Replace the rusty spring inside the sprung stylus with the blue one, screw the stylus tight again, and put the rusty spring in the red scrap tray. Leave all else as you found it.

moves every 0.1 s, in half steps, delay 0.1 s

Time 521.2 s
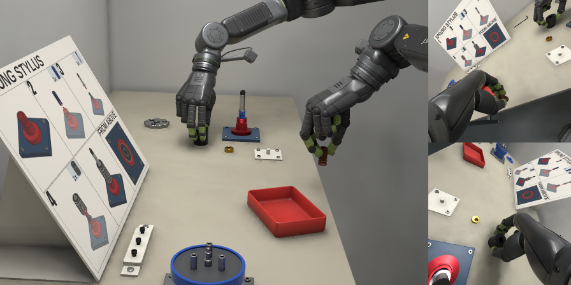C519 R495600555500600500469500405029t515522625i524564626m506568625r490540566l479539560e563525614 L551584489500600500599500511008t515466624i524444625m506442625r490457556l478458551e606532419

Rt501515497i499495499
Rm499492498r500500497l501500497
Ri499494498r500500497
Rl500500497
Ri499494498m500492497r500500497l500500498
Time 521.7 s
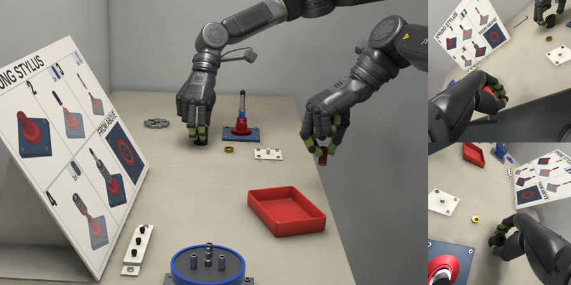C519 R495600555500600500469500405026t515525624i524565626m506567626r491540562l479539556e564525614 L551584489500600500599500511008t515466624i524444625m506442625r490457556l478458551e606532419

Rt501515496l500500498
Rm500492497r500501497l500501498
R502492500t501516496
R502486500500498500500i499493498r499501498
R502474502500496502500t500516496m500491497r499501499l500501499
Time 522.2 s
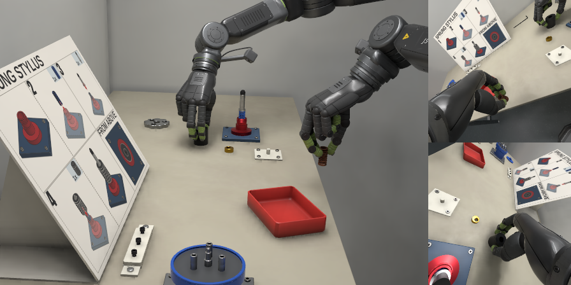C519 R495600555500600500469500405026t515525624i523565625m506567625r491541558l479540552e563525614 L551584489500600500599500511008t515466624i524444625m506442625r490457556l478458551e606532419

R502466502
R502454502500494500500
R500448500500492500500t501517496r500501499l500501499e494470500
R500442500500490500500m500490496
R502442500500492500500t501518495r500501499
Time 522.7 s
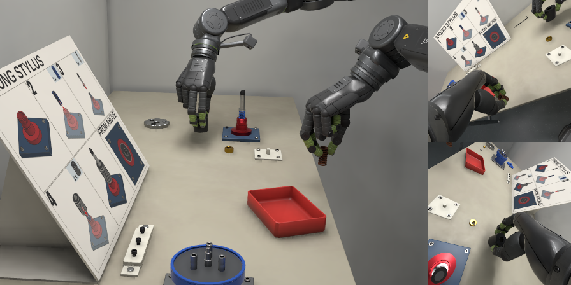C519 R494591555500600500473500404026t515525624i524565625m506567626r490542556l478541551e563521615 L551584489500600500599500511008t515466624i524444625m506442625r490457556l478458551e606532419

R504442502500492500500r500501499
R506440502500492500500
R504440502500492500500
R504440500500492500500
R504442502500490500500
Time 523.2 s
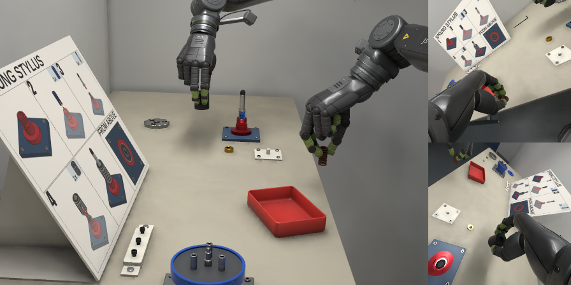C519 R495578556500600500480500402026t515525624i524565625m507567625r490543555l478542551e563514617 L551584489500600500599500511008t515466624i524444625m506442625r490457556l478458551e606532419

R510444506500486500500e500470502
R522454515500482498500
R533462523500478500500
R543478527500474500500
R547486532500474500500
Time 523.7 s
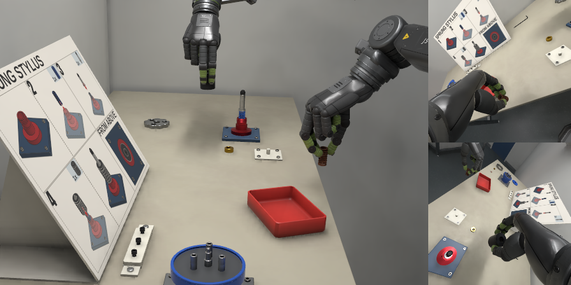C519 R498568558500600500491500400026t515525624i524565625m507567625r490543555l478542551e563508620 L551584489500600500599500511008t515466624i524444625m506442625r490457556l478458551e607532419

R549496530500474498500
R549498530500474498500
R549498530500474500500
R549498532500474500500e517494533
R549500532500472500500
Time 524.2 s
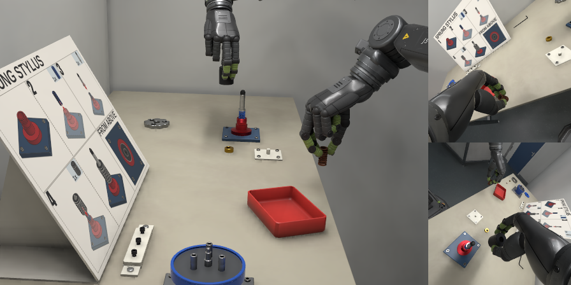C519 R510566566500600500515500401026t515525624i524565625m507567625r490543555l478542551e567508629 L551584489500600500599500511008t515466624i524444625m506442625r490457556l478458551e607532419

R547504532500472500500
R539510525500474498500
R529514517500480498500
R516516507500486498500
R508514502500490500500
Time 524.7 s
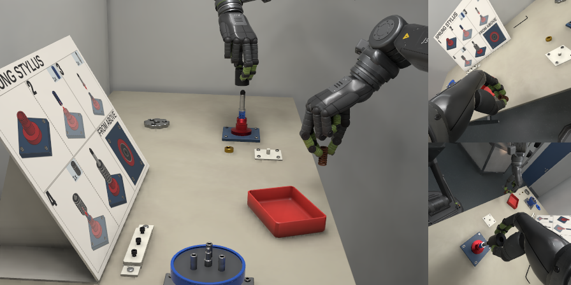C519 R519568572500600500534500406026t515525624i524565625m507567625r490543555l478542551e570509634 L552584489500600500599500511008t515466624i524444625m506442625r490457556l478458551e607532419

R502508498
hold
hold
hold
R502504500
R502510500500500502500
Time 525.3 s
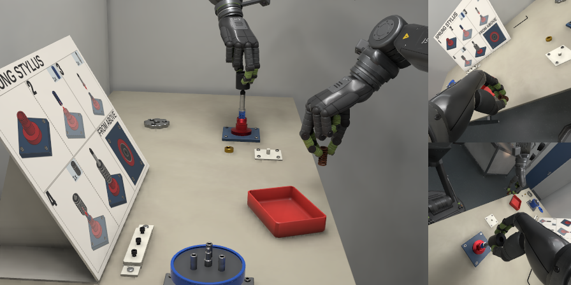C519 R519570572500600500537500407026t515525624i524565625m507567625r490543555l478542551e570510634 L551584489500600500599500511008t515466624i524444625m506442625r490457556l478458551e606532419

R504516500
R504514500498500504500
R504516500
R502516500498500504500
R504516500498500502500
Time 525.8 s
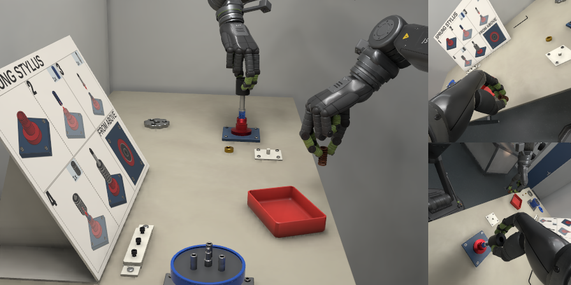C519 R519574572498600499537499407026t515525624i524565625m507567625r490543555l478542551e571512634 L551584489500600500599500511008t515466624i524444625m506442625r490457556l478458551e606532419

R502516500498500502500
R502516500498500502500
R502514500498500502500
R502508500
Rt500518496m499489496
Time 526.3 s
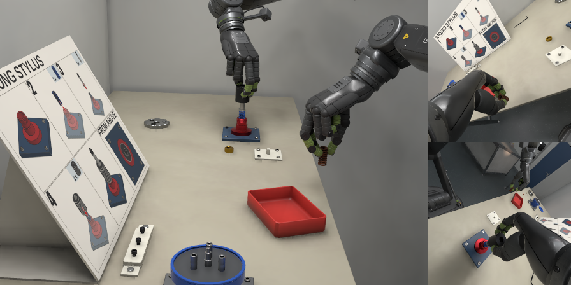C519 R519579572497600497537498407026t515525624i524565625m507567625r490543555l478542551e571515635 L551584489500600500599500511008t515466624i524444625m506442625r490457556l478458551e606532419

R502498500
hold
hold
R502500500
R502502500
R502506500
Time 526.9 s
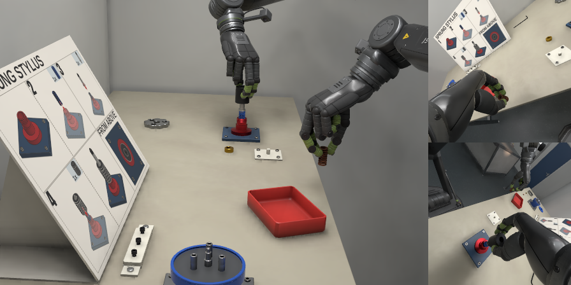C519 R519579572497600497537498407026t514525625i524565625m506567625r490543555l478542551e571515635 L551584489500600500599500511008t515466624i524444625m506442625r490457556l478458551e606532419

R502506500e496496496
R502506500
R502504500
R502504500
R504504498
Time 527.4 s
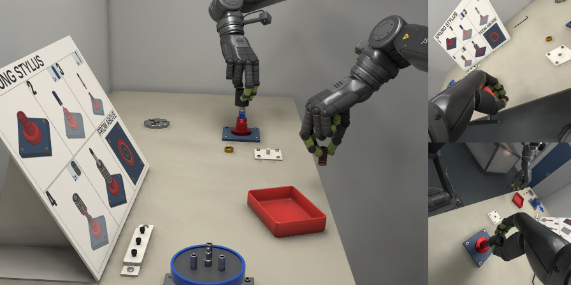C519 R519581572497600497537498407026t514525625i524565625m506567625r490543555l478542551e571515635 L551584489500600500599500511008t515466624i524444625m506442625r490457556l478458551e606532419

R502504498
R502506500
R502508502
R502508500
R504508500
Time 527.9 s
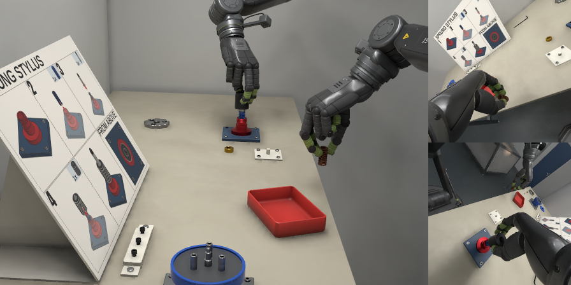C519 R519583572497600497537498407026t514525625i524565625m506567625r490543555l478542551e571516634 L551584489500600500599500511008t515466624i524444625m506442625r490457556l478458551e606532419

R502510500
R502510500t500518495i500494499m500489495
R502510500
R502508500
R502508502
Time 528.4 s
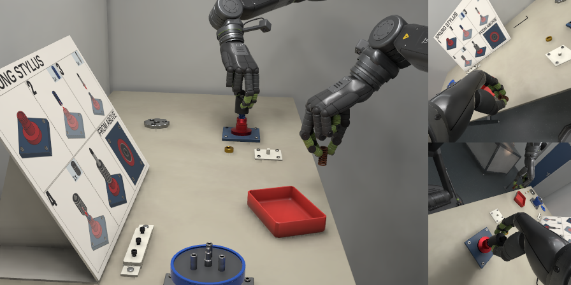C519 R519585572497600497537498407026t514525625i524565625m506567625r490543555l478542551e571517634 L551584489500600500599500511008t515466624i524444625m506442625r490457556l478458551e606532419

R502506502
hold
R504502500
hold
R502502500
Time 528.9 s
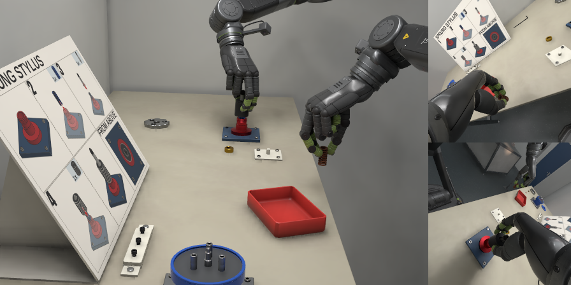C519 R519587572497600497537498407026t514525624i525565625m506567625r490543555l478542551e571518634 L551584489500600500599500511008t515466624i524444625m506442625r490457556l478458551e606532419

R502502500t502518495
hold
hold
hold
hold
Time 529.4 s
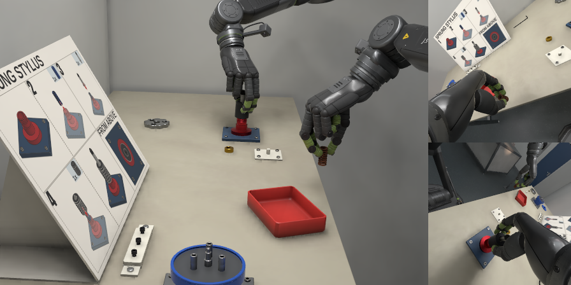C519 R519588572497600497537498407026t514525624i525565625m506567625r490543555l478542551e571519634 L551584489500600500599500511008t515466624i524444625m506442625r490457556l478458551e606532419

R500498500502500498500
hold
R500498498504500498500
R502498498502500498500
R502498498502500498500
hold
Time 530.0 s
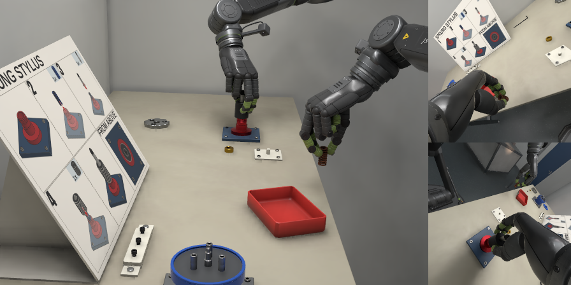C519 R519588572498600499537500407026t514525624i525565626m506567625r490543555l478542551e570518632 L551584489500600500599500511008t515466624i524444625m506442625r490457556l478458551e606532419

hold
hold
Rt503518495i498493498
hold
hold
hold
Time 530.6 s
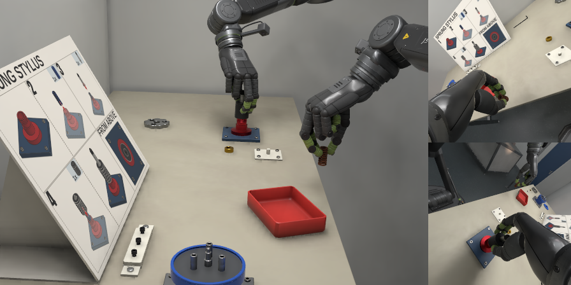C519 R519588572499600499537500407026t515525625i524565625m506567625r490543555l478542551e570519632 L551584489500600500599500511008t515466624i524444625m506442625r490457556l478458551e606532419

hold
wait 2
R502500498t500518495m500489496
hold
hold
R502500500
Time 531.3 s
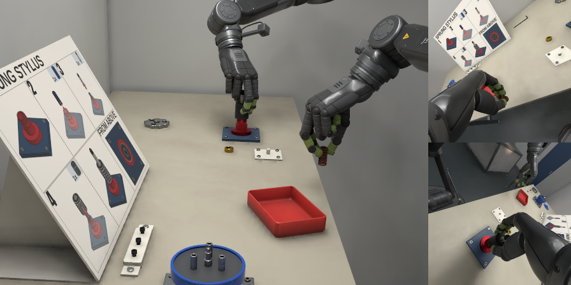C519 R519588572499600499537500407026t515525625i524565625m506567625r490543555l478542551e570519632 L551584489500600500599500511008t515466624i524444625m506442625r490457556l478458551e606532419

hold
R502502502
R502502502
R502504502
hold
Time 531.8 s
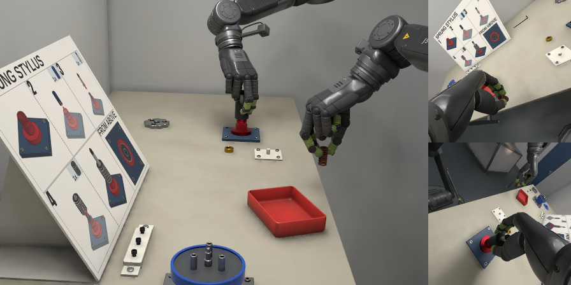C519 R519589572499600499537500407026t515525624i524565625m507567625r490543555l478542551e570519632 L552584489500600500599500511008t515466624i524444625m506442625r490457556l478458551e606532419

R502504502
R502500500500500500500
R502500500
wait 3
R502500500500516500500
R502500500500532500500
R502500500500544500500e519490535
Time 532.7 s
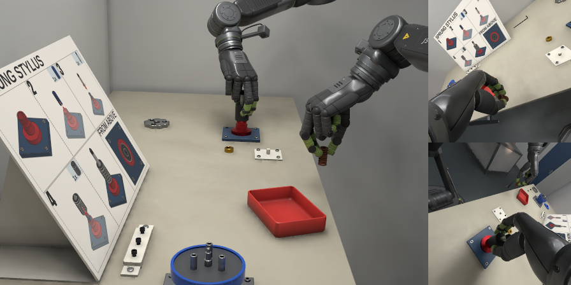C519 R519590572499600499535500406026t515525624i524565625m507567625r490543555l478542551e570519632 L551584489500600500599500511008t515466624i524444625m506442625r490457556l478458551e606532419

R502500500500544500500
R502500500500544500500
R502500500500544500500 Lt502491498i499504499
R502500500500544500500
R502500500500544500500e517480525
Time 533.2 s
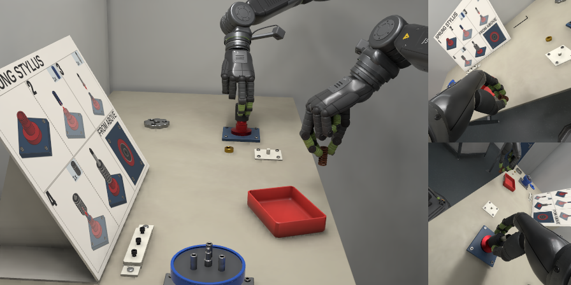C519 R519590572499600500504500400026t514525624i524565625m507567625r490543555l478542551e575517640 L552584489500600500599500511008t515466624i524444625m506442625r490457556l478458551e606532419

R502500500500544500500
R502500500500546500500
R502500500500544500500
R502500500500544500500e506466508 Lt500492497m500504498
R502500500500544500500
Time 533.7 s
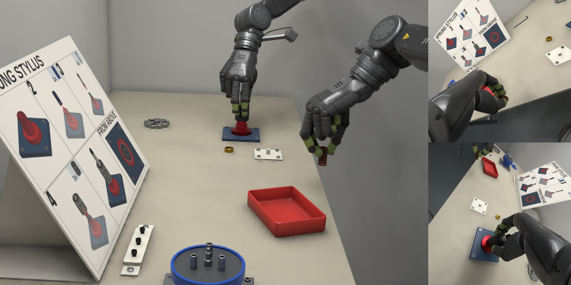C519 R519590571500600500465500406026t514525624i524565625m507567625r490543555l478542551e577512644 L551584489500600500599500511008t516465624i524444626m506442625r490457556l478458551e606532419

R502500502500544500500
R502500502500544500500
R504502502500544500500e500482498
R504502502500544500500
R504502500500544500500
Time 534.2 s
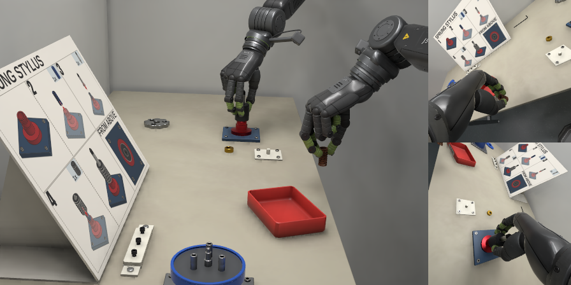C519 R519590571500600500437500422026t514525624i524565625m507567625r490543555l478542551e577504644 L551584489500600500599500511008t516465624i524444626m506442625r490457556l478458551e607532419

R502502500500546500500
R502502500500546500500t504517495
R502502502500546500500 Lt499492498
R502502502500546498500
R504502500502546498500
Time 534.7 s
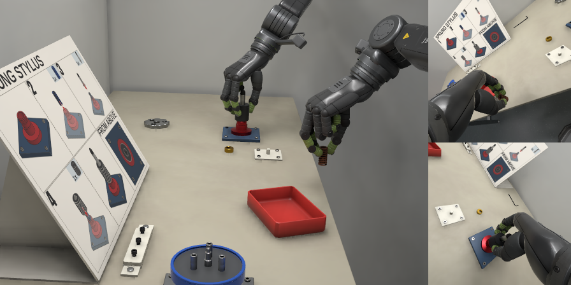C519 R518590571499600500412499452026t514525624i524565625m507567625r490543555l478542551e578509645 L551584489500600500599500511008t516465624i524444626m506442625r490457556l478458551e607532419

R504502500502544498500
R504502500502544500500e487512484
R502502500500544500500
R502502500500546500500
R504500500500546498500
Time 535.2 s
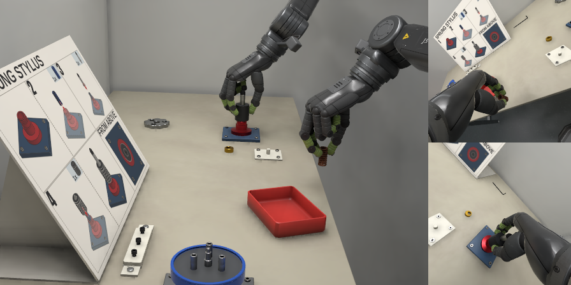C519 R518590571499600500401499485026t515525624i524565625m507567625r490543555l478542551e576512642 L551584489500600500599500511008t515466624i524444626m506441625r490457556l478458551e606532419

R504502500502546498500
R504502500502544498500e479506469
R504502500500544498500
R504502500500546498500
R504502500500546498500
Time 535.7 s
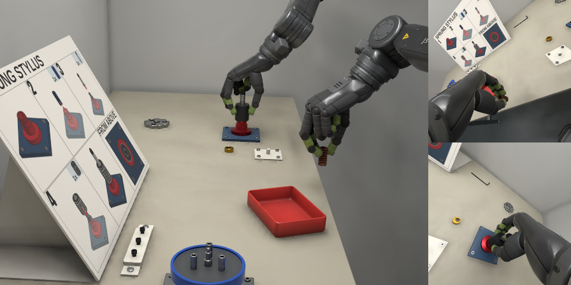C519 R518590572499600500402499521026t515525624i524565625m507567625r490543555l478542551e572514636 L551584489500600500599500511008t515466624i524444626m506441625r490457556l478458551e606532419

R504502498502544498500
R504502498500544498500e481510463
R504502498500544498500
R504502500500544498500
R504502498500544496500e483508461
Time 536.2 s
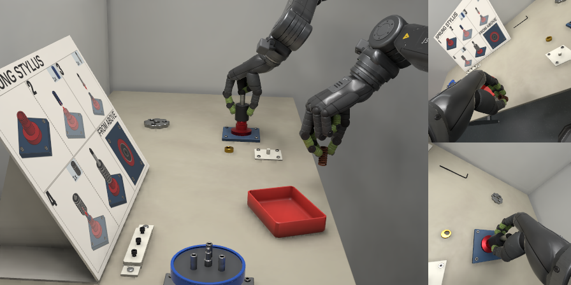C519 R518590572499600500416500554026t515525624i524565625m507567625r490543555l478542551e568517628 L551584489500600500599500511008t515466624i524444626m506441625r490457556l478458551e606532419

R504502498500546496500e481502457
R504502498500546498500
R504502498500546498500
R504502498500544498500
R504502498500544498500
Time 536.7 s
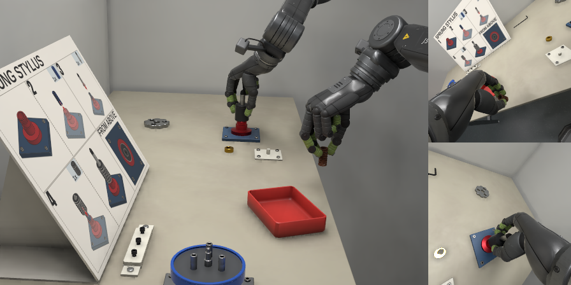C519 R518590572499600500438500578026t515525624i524565625m507567625r490543555l478542551e564518620 L552584489500600500599500511008t515466624i524444626m506441625r490457556l478458551e606532419

R504502498500544498500e491508468
R504502498498544498500
R504502498498544498500
R506502498498546498500
R504502498500546496500
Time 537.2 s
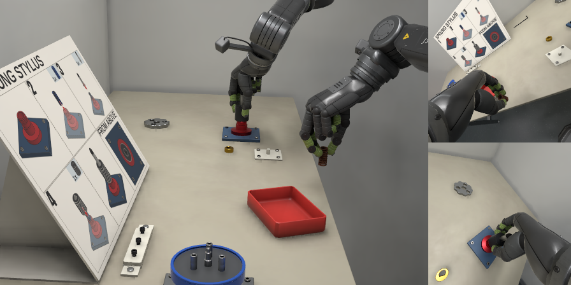C519 R518590572499600500472500596026t514525624i524565625m507567625r490543555l478542551e563521613 L551584489500600500599500511008t515466624i524444626m506441625r490457556l478458551e606532419

R504502498500544496500
R504502498498542498500
R504502498498528498500
Lt501491498
R504502498
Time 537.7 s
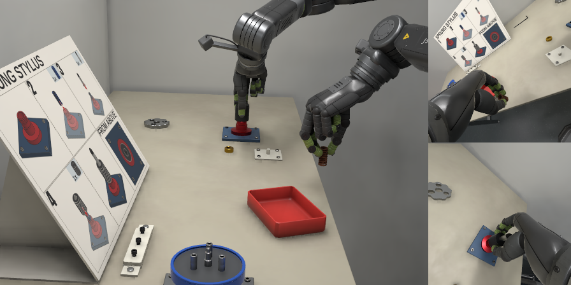C519 R518590573499600500503500600026t514525624i524565625m507567625r490543555l478542551e562524608 L551584489500600500599500511008t515466624i524444626m506441625r490457556l478458551e606532419

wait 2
Rt502509498i499496499m499494498
Rt500499500i500499500m500499500
Ri500501500m500501500
Rt500499500i500502500m501502500
Rt500498500i500503500m500502500
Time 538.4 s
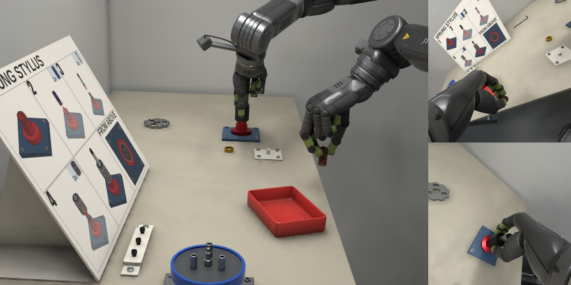C519 R518590573500600500506500600028t514523624i524566626m506568625r490543555l478542551e562524607 L551584489500600500599500511008t515465625i524444626m506441625r490457556l478458551e606532419

R504500498t500497500i500503500m500502500
Rt500492500i500511500m500508500r500499504l500499503
Rm500509500
Rt501495500m500507500r500498507l501498506
Rm500502500r500499504l500499503
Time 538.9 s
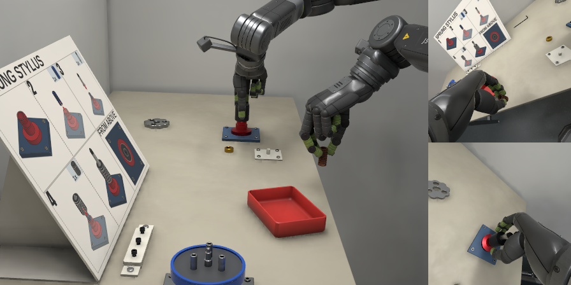C519 R518591572501600500506500600044t514517624i524576626m507576625r490542558l478541553e562524607 L551584489500600500599500511008t515465625i524444626m506441625r490457556l478458551e606532419

Rl500500503
Rr500500502l500500502
hold
Rr500500502
Rr500500502l500500501
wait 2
Rr500500501
Rl501499501
R502498502
hold
